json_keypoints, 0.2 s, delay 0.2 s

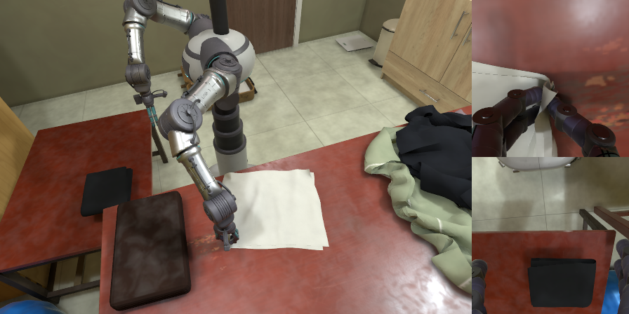R 273 40 861, 0 0 -100, 0 100 0, 83, tips 0 -50 96, 8 49 97, -8 49 97. L 144 539 760, 0 0 -100, 97 -24 0, 0, tips 0 2 97, 8 -10 97, -8 -9 97. Camera 167 888 1472, -14 -66 -74, -95 29 -8
{"right": {"points": [272.8, 39.8, 980.5, 272.9, -11.8, 860.5, 272.8, 91.4, 860.6], "thumb": [0.0, -49.8, 96.1], "index": [7.6, 49.0, 96.9], "middle": [-7.6, 49.0, 96.9]}, "left": {"points": [144.4, 538.9, 879.9, 154.0, 536.3, 759.9, 134.4, 541.2, 759.9], "thumb": [0.0, 2.4, 96.9], "index": [7.6, -9.7, 97.2], "middle": [-7.6, -8.6, 97.5]}}

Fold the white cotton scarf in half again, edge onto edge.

{"right": {"points": [272.8, 39.6, 980.5, 272.9, -11.9, 860.5, 272.8, 91.3, 860.5]}, "left": {"points": [143.7, 539.1, 877.5, 153.1, 536.5, 757.5, 133.7, 541.2, 757.6], "thumb": [0.0, -4.6, 91.9], "index": [7.6, -3.7, 94.2], "middle": [-7.6, -2.6, 94.5]}}
